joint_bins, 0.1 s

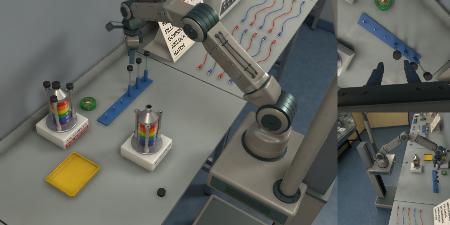R joints -3 51 -20 66 17 65 -58, 699 -82 238, 0 1 -100, 66 -75 -1, 45. Torso joints 614. Base. Camera -51 996 1249, 32 -63 -71, -85 -52 8

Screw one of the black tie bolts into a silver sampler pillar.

129 130 129 129 128 124 127 97 128 128 128 128
